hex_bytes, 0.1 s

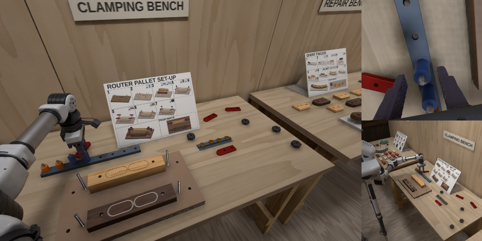R -393 512 501, -1 100 0, 36 1 -93, 44. Base. Head -18 36. Camera 583, 0 58 81, 100 0 0

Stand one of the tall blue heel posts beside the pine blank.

8018048508008008009C6800800800800800
